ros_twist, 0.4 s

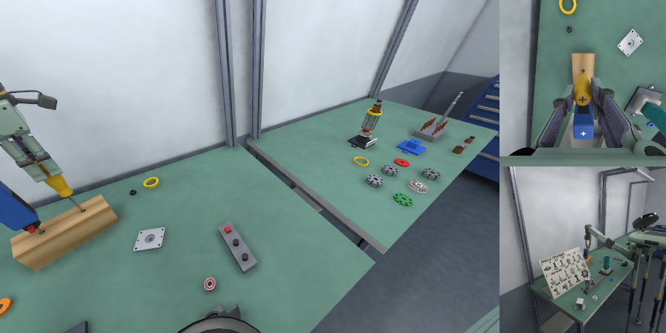R 699 266 225, 0 2 -100, -90 -44 -1, 26. Base. Head -23 39. Camera 235 -33 478, 72 -30 -63, -39 -92 0

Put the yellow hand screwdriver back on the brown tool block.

twist: {linear: {x: 0.000, y: -0.001, z: -0.090}, angular: {x: 0.00, y: 0.00, z: 0.00}}
gripper: {position: 0.001}
cmd_vel: {linear: {x: 0.000, y: 0.000}, angular: {z: 0.000}}
head: {pan: 0.00, tilt: 0.00}
